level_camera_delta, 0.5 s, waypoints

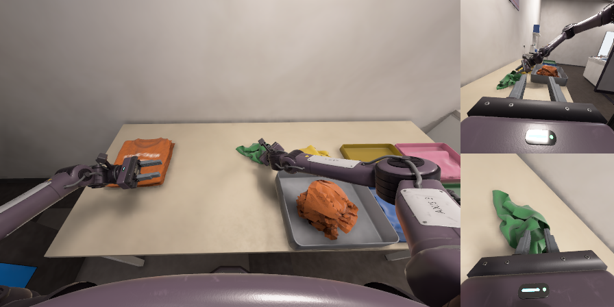R 193 653 568, 0 60 80, 70 -57 43, 28. L -266 497 342, 99 -5 15, 15 0 -99, 44. Base. Head 0 50. Camera 762, 0 77 64, 100 0 0

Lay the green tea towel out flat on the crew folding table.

R513492497497526542504 L500500500500500500500 B500500500
